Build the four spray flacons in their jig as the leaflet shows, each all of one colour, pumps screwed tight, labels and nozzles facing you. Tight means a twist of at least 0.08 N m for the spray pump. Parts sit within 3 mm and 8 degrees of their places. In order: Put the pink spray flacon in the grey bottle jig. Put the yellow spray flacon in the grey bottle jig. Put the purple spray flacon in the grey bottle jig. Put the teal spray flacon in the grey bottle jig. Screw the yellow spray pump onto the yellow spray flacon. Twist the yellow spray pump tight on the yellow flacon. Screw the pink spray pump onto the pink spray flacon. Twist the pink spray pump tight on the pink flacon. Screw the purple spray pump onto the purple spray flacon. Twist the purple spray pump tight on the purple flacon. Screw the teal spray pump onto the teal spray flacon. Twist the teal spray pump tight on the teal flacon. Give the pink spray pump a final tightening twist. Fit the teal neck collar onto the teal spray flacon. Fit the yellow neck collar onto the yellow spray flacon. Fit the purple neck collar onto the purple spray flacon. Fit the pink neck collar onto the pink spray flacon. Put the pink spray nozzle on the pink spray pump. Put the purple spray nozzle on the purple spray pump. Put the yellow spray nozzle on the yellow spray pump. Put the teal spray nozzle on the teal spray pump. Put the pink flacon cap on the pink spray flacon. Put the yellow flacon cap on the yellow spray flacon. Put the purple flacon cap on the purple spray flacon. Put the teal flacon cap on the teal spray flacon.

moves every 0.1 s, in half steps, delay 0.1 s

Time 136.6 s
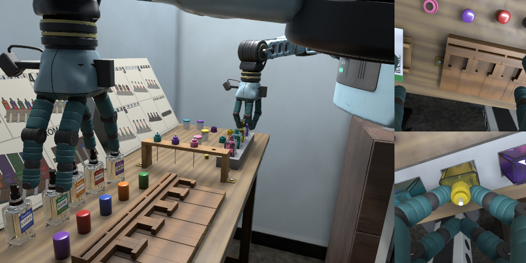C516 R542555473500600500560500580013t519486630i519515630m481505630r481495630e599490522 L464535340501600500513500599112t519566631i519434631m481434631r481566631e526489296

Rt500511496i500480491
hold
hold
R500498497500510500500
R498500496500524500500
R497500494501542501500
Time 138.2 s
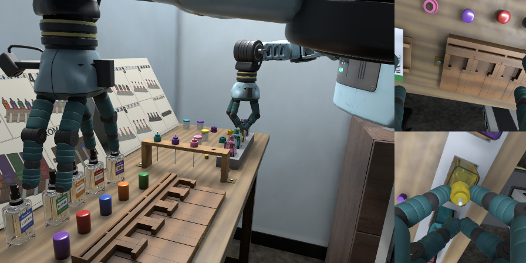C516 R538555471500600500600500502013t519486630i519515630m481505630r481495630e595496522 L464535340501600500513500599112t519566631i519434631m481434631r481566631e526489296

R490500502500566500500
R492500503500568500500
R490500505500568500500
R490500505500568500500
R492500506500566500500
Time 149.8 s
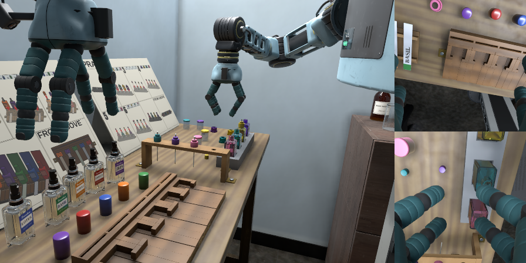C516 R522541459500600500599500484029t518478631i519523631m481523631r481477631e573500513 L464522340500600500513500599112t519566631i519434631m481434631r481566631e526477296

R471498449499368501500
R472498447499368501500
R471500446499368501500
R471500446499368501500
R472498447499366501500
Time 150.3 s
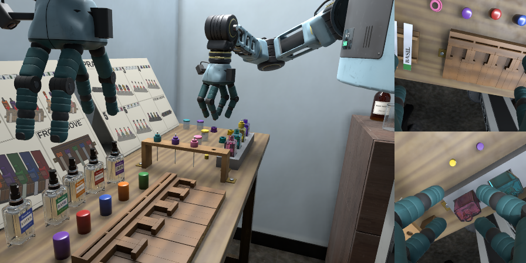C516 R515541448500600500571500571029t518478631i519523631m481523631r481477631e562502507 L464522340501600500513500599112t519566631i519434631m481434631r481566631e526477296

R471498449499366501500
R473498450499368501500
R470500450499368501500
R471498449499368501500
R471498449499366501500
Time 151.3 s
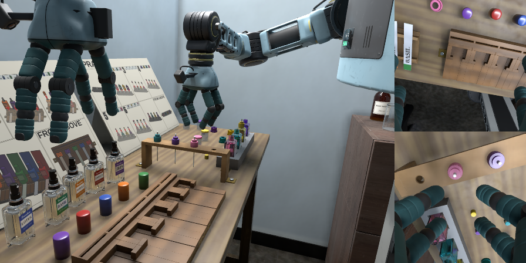C516 R503543428501600500414501551029t518478631i519523631m481523631r481477631e544498491 L464522340501600500513500599112t519566631i519434631m481434631r481566631e526477296

R503516500499478501500
hold
hold
hold
hold
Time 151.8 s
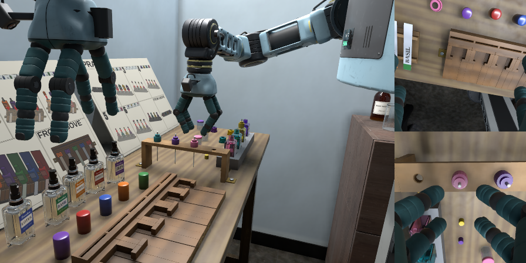C516 R502546427501600500405501533029t518478631i519523631m481523631r481477631e544499491 L464522340501600500513500599112t519566631i519434631m481434631r481566631e526477296

R503502500
R504508498
R504516498
R504522498
R503526500
R503528500
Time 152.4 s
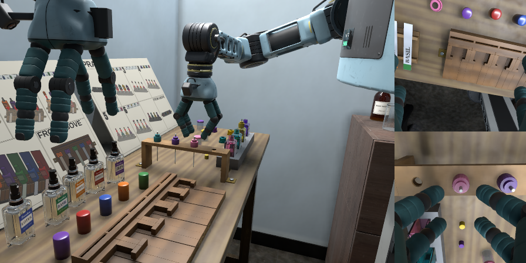C516 R503549427501600500406501533029t518478631i519523631m481523631r481477631e544500491 L464522340501600500513500599112t519566631i519434631m481434631r481566631e526477296

R501524501
R501520501
hold
hold
hold
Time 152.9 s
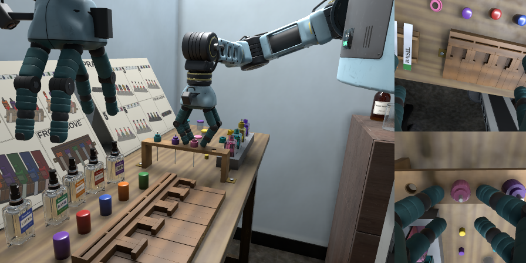C516 R503554427501600500406501533029t518478631i519523631m481523631r481477631e545501491 L464522340501600500513500599112t519566631i519434631m481434631r481566631e526477296

R503500500
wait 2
Rt500505500i500495500m500495500r500505500
hold
Rt500505500i500494500m500495500r500505500
Rt500506500i500494500m500495500r500505500
Rt500505500i500494500m500495500r500505500
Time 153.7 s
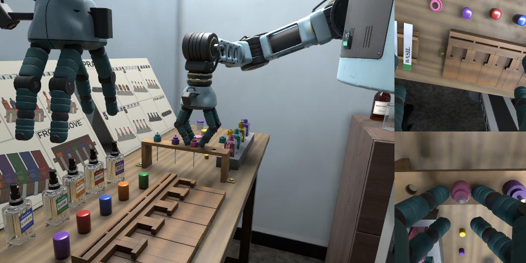C516 R503554427501600500406501533019t518483631i519518631m481518631r481482631e545502490 L464522340501600500513500599112t519566631i519434631m481434631r481566631e526477296

Rt500501500i500499500m500495500r500505500
Rm500495500r500505500
Rm500495500r500505500
Rm500495500r500505500
Rm500495500r500505500
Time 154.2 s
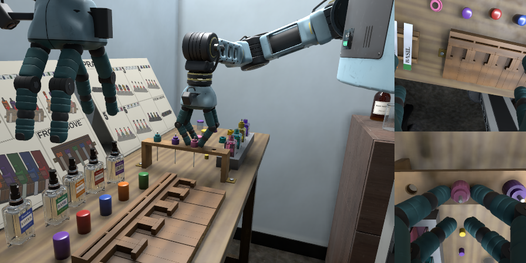C516 R503554427501600500406501533017t518484632i519517632m481511631r481489631e545502491 L464522340501600500513500599112t519566631i519434631m481434631r481566631e526477296

Rm500495500r500505500
Rt500502499i500498499m500497500r500503500
Rt500506498i500491497m500494497r500506497
Rt500510496i500485494m500488493r500512493
Rt500513495i500480492m500484491r500516491
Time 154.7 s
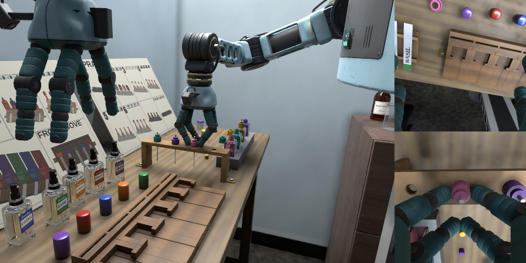C516 R503554427501600500406501533015t518485631i519516631m481506631r481494631e545502491 L464522340501600500513500599112t519566631i519434631m481434631r481566631e526477296

hold
hold
R503494500
R503488500
R503480500
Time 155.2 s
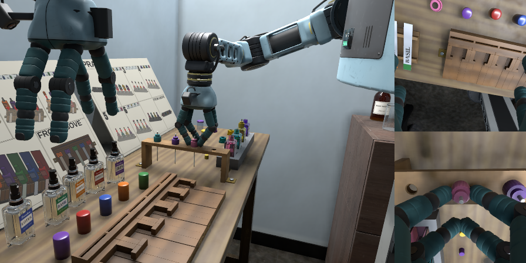C516 R503553427501600500406501533013t518486631i519515631m481505630r481495630e545502490 L464522340501600500513500599112t519566631i519434631m481434631r481566631e526477296

R503474500
R501466501
R501458501
R500450500
R500444500
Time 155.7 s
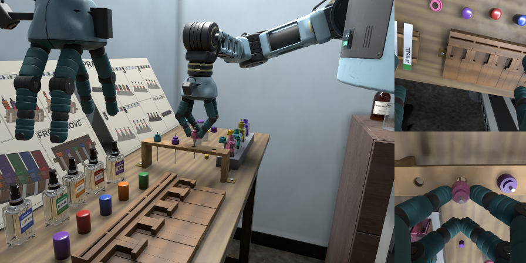C516 R503547426501600500406501533013t518486631i519515631m481505630r481495630e544499491 L464522340501600500513500599112t519566631i519434631m481434631r481566631e526477296

R503440500
R506440503500498500500
R513446509500488500500
R521454519500476500500e504464520
R528470526500464500500
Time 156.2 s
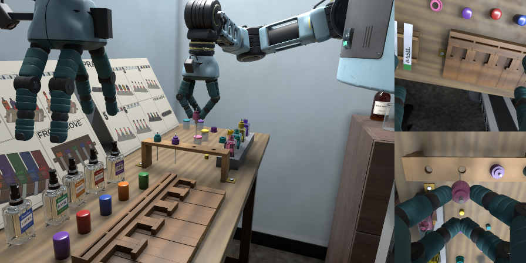C516 R503536427500600500404500530013t518486631i519515631m481505630r481495630e543495491 L464522340501600500513500599112t519566631i519434631m481434631r481566631e526477296

R531482529500456500500
R534492531501452499500
R535494533501450499500
R537496534501450499500
R537496534500450500500
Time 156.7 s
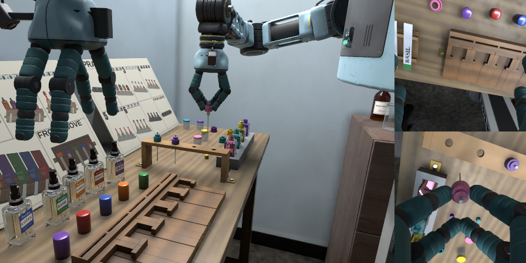C516 R510532433500600500400500498013t518486631i519515631m481505630r481495630e547491498 L464522340501600500513500599112t519566631i519434631m481434631r481566631e526476296

R537498534500450500500
R535498533501450499500
R535498533501450499500
R534498531501450499500
R535498533501450499500
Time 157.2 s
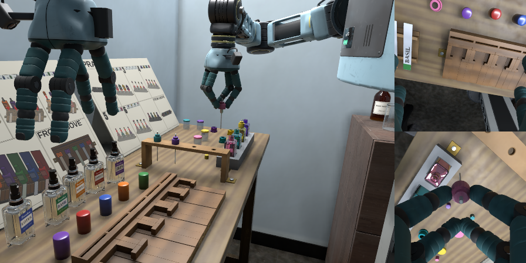C516 R517532440500600500407500463013t518486631i519515631m481505630r481495630e554489505 L464522340501600500513500599112t519566631i519434631m481434631r481566631e526476296

R534500531500452500500
R531508529499460499500
R524514522499468499500
R516518515501480499500
R509516505
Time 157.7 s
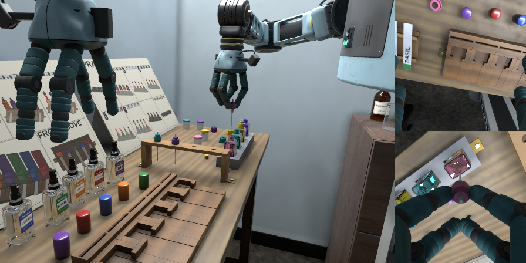C516 R523533445500600500422500437013t518486631i519515631m481505630r481495630e561488511 L464521340501600500513500599112t519566631i519434631m481434631r481566631e526476296

R504512501
hold
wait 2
R501500499
R500504497
R500512497
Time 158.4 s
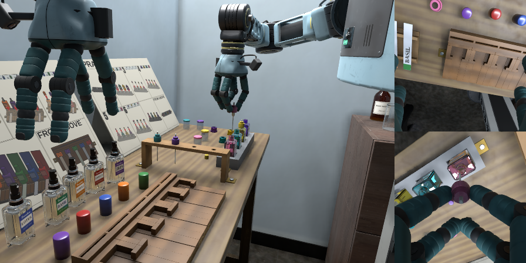C516 R523535446501600501424501435013t518486631i519515631m481505630r481495630e562489511 L464521340501600500513500599112t519566631i519434631m481434631r481566631e526476296

R501520499
R503528500
R503532500
R503534500
R503534500
